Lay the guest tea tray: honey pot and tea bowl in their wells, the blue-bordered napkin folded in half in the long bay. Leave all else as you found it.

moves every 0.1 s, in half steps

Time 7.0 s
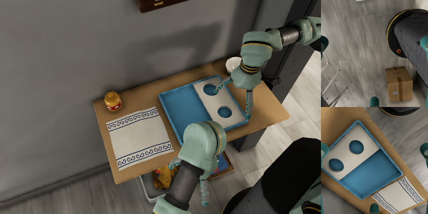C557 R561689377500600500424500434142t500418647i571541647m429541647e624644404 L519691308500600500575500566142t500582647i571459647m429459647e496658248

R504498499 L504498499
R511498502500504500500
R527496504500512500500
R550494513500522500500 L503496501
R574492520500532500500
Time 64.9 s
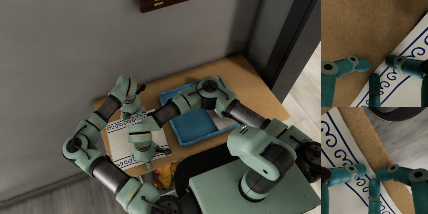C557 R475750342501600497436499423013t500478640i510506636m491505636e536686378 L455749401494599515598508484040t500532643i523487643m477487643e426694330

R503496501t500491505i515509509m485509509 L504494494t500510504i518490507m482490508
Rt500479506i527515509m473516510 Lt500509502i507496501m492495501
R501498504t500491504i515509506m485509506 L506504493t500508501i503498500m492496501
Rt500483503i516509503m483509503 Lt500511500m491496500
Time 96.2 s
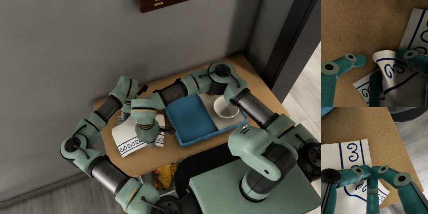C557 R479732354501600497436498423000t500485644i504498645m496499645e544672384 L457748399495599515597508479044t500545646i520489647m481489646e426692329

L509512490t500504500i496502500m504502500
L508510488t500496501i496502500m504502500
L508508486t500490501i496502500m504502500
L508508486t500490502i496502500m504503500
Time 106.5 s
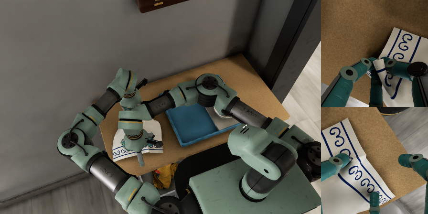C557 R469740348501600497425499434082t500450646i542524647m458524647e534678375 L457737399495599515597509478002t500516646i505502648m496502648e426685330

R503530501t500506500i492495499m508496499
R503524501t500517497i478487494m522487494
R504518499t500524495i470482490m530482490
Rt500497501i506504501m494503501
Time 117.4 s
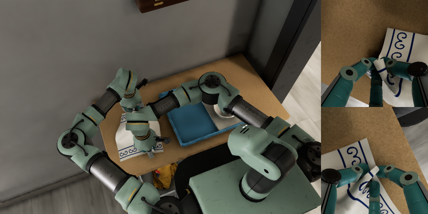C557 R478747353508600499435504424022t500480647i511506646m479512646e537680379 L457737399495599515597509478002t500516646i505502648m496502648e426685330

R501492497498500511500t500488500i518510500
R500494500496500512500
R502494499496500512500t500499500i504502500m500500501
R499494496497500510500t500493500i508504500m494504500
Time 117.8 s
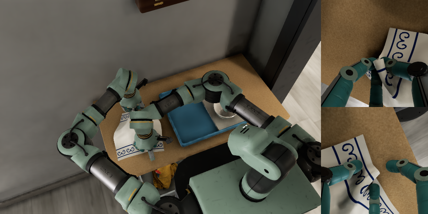C557 R477747353502600497435499424042t500471647i525514646m475515647e540681382 L457737399495599515597509478002t500516646i505502648m496502648e426685330

R495494491498504507500t500499500i502501500m498501500
R491496488498508505500t500490500i509505500m491505499
R489498487498508505500t500498500i502501500m498501500
R489498487498510505500t500491500i508505500m492505500
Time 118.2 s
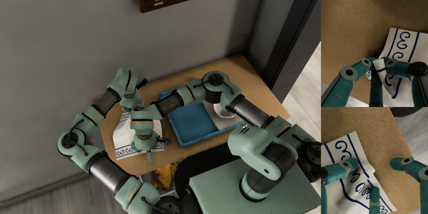C557 R475747351498600496432496427056t500463647i531518646m469518647e540682382 L457737399495599515597509478002t500516646i505502648m496502648e426685330

R489498489500508504500t500496500i503502500m497501500
R489498489500508504500t500491500i508505500m491505500
R487500488501506502500t500495500i503502500m496502500
R484500487500506500500t500492500i508505500m492505500
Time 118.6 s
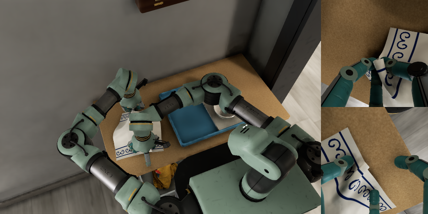C557 R473747350496600495429494429070t500456647i537521646m463521647e539683381 L457737399495599515597509478002t500516646i505502648m496502648e426685330

R483500485501506497500t500498500i502501500m498501500
R484498487499506498500t500492500i508505500m492505500
R486498486500506500500t500486500i514508500m487508500
R490496491t500479500i519511500m482511500
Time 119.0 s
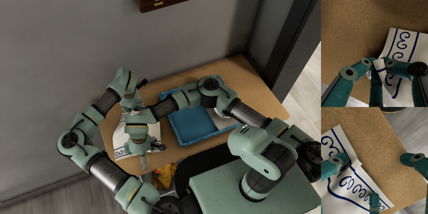C557 R470747347497600496427495432095t500444647i548528647m452528647e536684378 L457737399495599515597509478002t500516646i505502648m496502648e426685330

hold
hold
hold
hold
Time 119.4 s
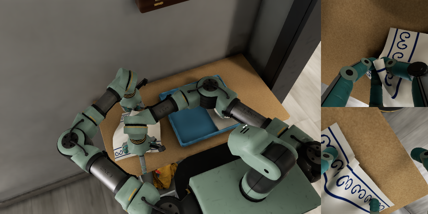C557 R469747347497600496426495433120t500432647i559534647m442534647e536684377 L457737399495599515597509478002t500516646i505502648m496502648e426685330

Rm499500500
R501498497t500498500i502501500m497501500
R497498499502502499500
R496498500502504499500t500496500i504502500m496502500
R494498500502506499500
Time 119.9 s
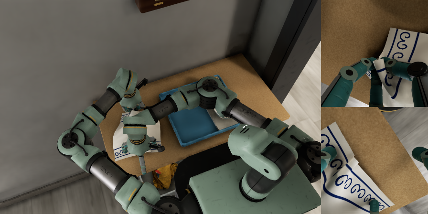C557 R469747347497600496426495433124t500430647i560535647m439535647e535684377 L457737399495599515597509478002t500516646i505502648m496502648e426685330

R496498500
R498500501501504497500
R500500500500502496500
R500502500
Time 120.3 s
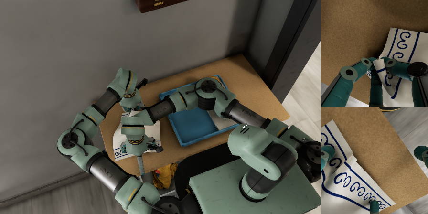C557 R468747347498600497424496435129t500427647i563536647m437536647e534683376 L457737399495599515597509478002t500516646i505502648m496502648e426685330

R500502500500500496500
hold
hold
hold
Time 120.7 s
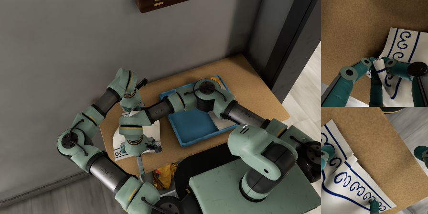C557 R467748347500600497424498435129t500427647i563536647m437536647e533683375 L457737399495599515597509478002t500516646i505502648m496502648e426685330

R504498499
R504500499
R504504499
R502506499
R502506499
R502506499
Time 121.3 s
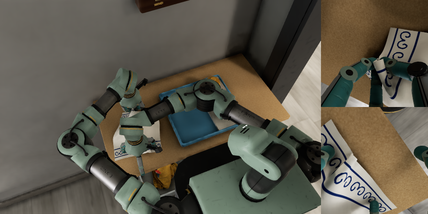C557 R467749347500600497424498435129t500427647i563536647m437536647e533684375 L457737399495599515597509478002t500516646i505502648m496502648e426685330

hold
Rt500501500
hold
R502502499
Rm500501500
R502504499
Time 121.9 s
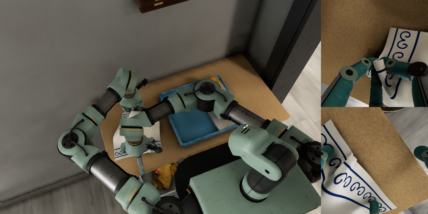C557 R467749347500600498424499435130t500427647i563536647m437536647e533684374 L457737399495599515597509478002t500516646i505502648m496502648e426685330

hold
hold
Rt500502501
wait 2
R504502500t500503500i499500500m501500500
R505502502497498499500t500515502i482490503m518490503
R506502504t500529501i464479500m536479500
Rt500540499i452472493m550471494
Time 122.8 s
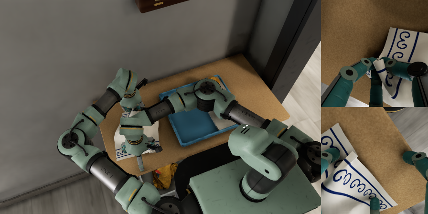C557 R467748348500600498424499435109t500434648i549528649m444533648e533683375 L457737399495599515597509478002t500516646i505502648m496502648e426685330

R509504501497496499500t500537497i461478490m546473491
Rt500533492i474485487m536478485
R507504497t500522493i492495494m513492492
R506502500498498501500t500509496i502501500m499500499
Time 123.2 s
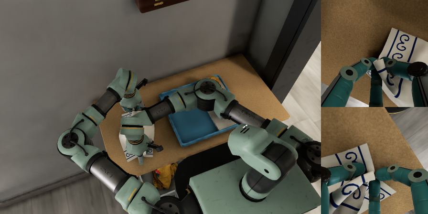C557 R468749348501600497425499434015t500475642i509506637m491505637e533684375 L457737399495599515597509478002t500516646i505502648m496502648e426685330

R507498502t500493502i513507506m487507506
R508496503t500492504i514508507m486508508
R508496503500498500500t500482505i523513507m477513508
R506496504500498500500t500494503i511507505m488507505
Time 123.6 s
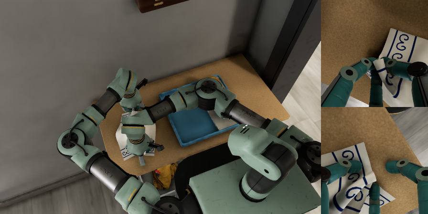C557 R469749349501600497426498433040t500470644i524514644m477513644e534684376 L457737399495599515597509478002t500516646i505502648m496502648e426685330

R506498504t500487502i514508502m483510503
R506502504500498500500t500469502i491495498m506496499
R506502504t500484502i475485491m523487492
R507502506500498500500t500502500i460477484m537478485
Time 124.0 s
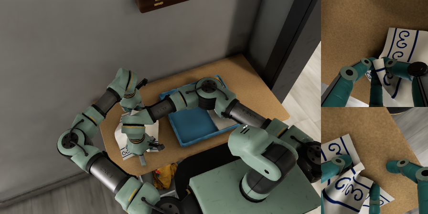C557 R469749349501600497427499432043t500453647i518511643m482511643e534683376 L457737399495599515597509478002t500516646i505502648m496502648e426685330

R507504508500498500500t500498499i484491495m516491495
Rt500503499i504502503m496502503
R506502504t500501500i514510507m486509507
R507502506498498501500t500505501i518512507m482511507
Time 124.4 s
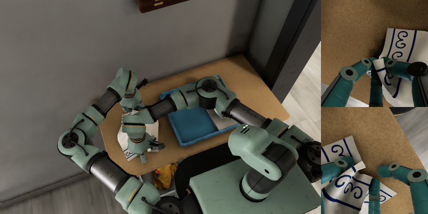C557 R470749350501600497427499431035t500458646i515509643m485508643e535683377 L458737399495599515597509478002t500516646i505502648m496502648e426685330

Rt500506501i519511504m481511504
R506502504499496503500t500508500i511507502m487507502
R504502505t500508500i506503501m490506501
R503502503501496502500t500505500i499499500m497501501
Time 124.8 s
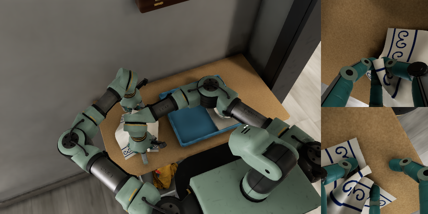C557 R471749351501600497428499431052t500464647i529517646m472517646e536683378 L458737399494599515597509478002t500516646i505502648m496502648e426685330

R503502503t500502500m500499501
R503502503t500511497i485491495m514491496
R505502502498498501500t500524491i471484485m528483485
R508502503498498501500t500532485i463479475m537478475
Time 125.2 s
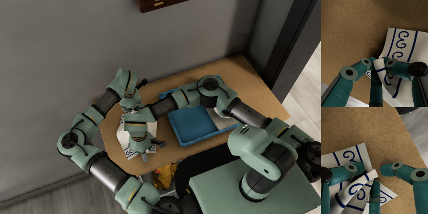C557 R471749352501600497429499430013t500480642i510506639m489506639e536683378 L457737399495599515597508479002t500516646i505502648m496502648e426685330

Rt500526487i471484480m530482479
R505496502500498500500t500516493i483490490m518490489
R505496502500498500500t500513495m517492491
R503498503500496500500t500515493i482491489m520490488
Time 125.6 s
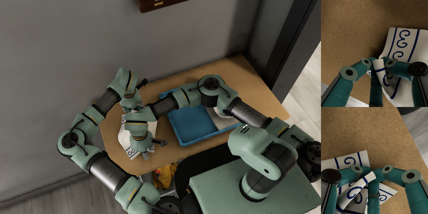C557 R472749352501600497430498429000t500488641i505500637m495501637e537683379 L457737399495599515597509478002t500516646i505502648m496502648e426685330

R505498502t500519490i479490487m522489486
R505498502t500518492i481492490m520491489
R505496502t500517493i483494492m518492491
R505496502500498500500t500518491i482493490m519491489
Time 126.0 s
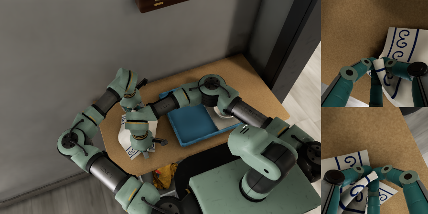C557 R472749353501600497431498428000t500488645i505500641m495501641e537683379 L457737399495599515597509478002t500516646i505502648m496502648e426685330

R506498504t500517491m519491489
R506500504t500519488i479490485m522489484
R506500504500498500500t500526482i472486476m529485475
R507500502t500527481i471485474m530484473
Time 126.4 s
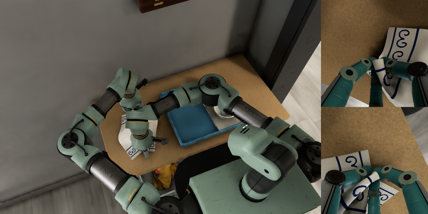C557 R473749353501600497431498427000t500489645i505501642m495502643e538683380 L457737399495599515597509478002t500516646i505502648m496502648e426685330

hold
hold
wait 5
R504496499 L502494499
R506492498 L502492499
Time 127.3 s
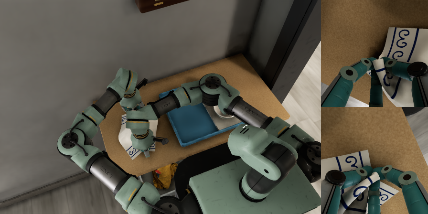C557 R473749353501600497432498427000t500489645i505501642m495502643e538683380 L457737399495599515597509478002t500516646i505502648m496502648e426685330

R507484497 L502488499
R507478497 L502486499
R507472495 L500482500
R505472496 L500482500
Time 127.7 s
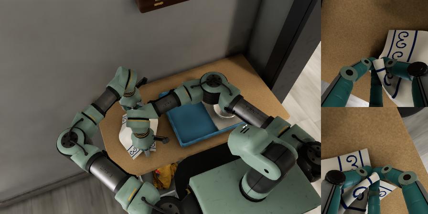C557 R474746353501600497432498427000t500489645i505501642m495502643e539681380 L457735400495599515597509478002t500516646i505502648m496502648e426684330

R505472496 L501482502
R506476498 L503482501
R506476498 L503480501
R506476498 L500480500
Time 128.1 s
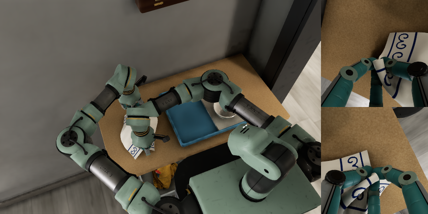C557 R474743353501600497432498427000t500489645i505501642m495502643e539679381 L457733400495599514597508478002t500516646i505502648m496502648e426682330

R505472496 L500480500
R505472496 L500482500
R505472496 L500482500
R505474496 L501482502
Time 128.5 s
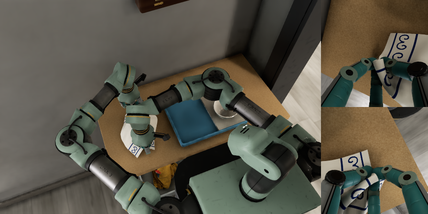C557 R475738352501600497432498427000t500489645i505501642m495502643e539676381 L457730400495599515597509479002t500516646i505502648m496502648e426680330

R505476496 L501482502
R507476495 L501482502
R507476495 L500482500
R507476495 L500482500
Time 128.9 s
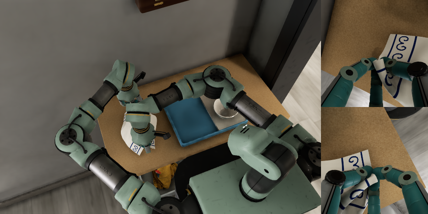C557 R475735352501600497432498427000t500489645i505501642m495502643e539673381 L456728401495599515597509478002t500516646i505502648m496502648e426678331

R505478496 L502484499
R505482496 L502486499
L502490499
hold
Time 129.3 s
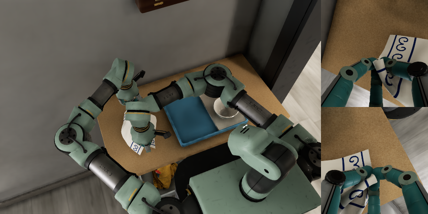C557 R475732351501600497432498427000t500489645i505501642m495502643e540671380 L456726401495599515597508478002t500516646i505502648m496502648e426677331

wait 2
L502496499
R503498497
R504498494 L501494502
L501494502
R505496492 L501492502
